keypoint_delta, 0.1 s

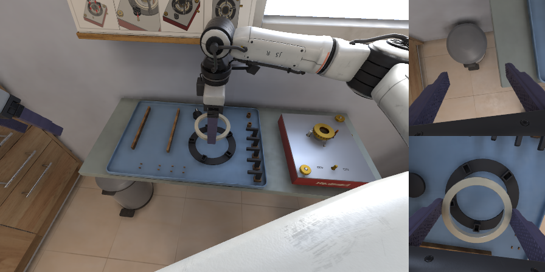R 26 420 374, 0 100 1, -9 1 -100, 110. L -447 372 316, 3 95 31, 99 0 -10, 93. Base. Head -20 52. Camera 515, 0 79 62, 100 0 0

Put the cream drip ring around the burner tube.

R549495497502501492502499504 L500500500500500500500500500 B500500500 E500500
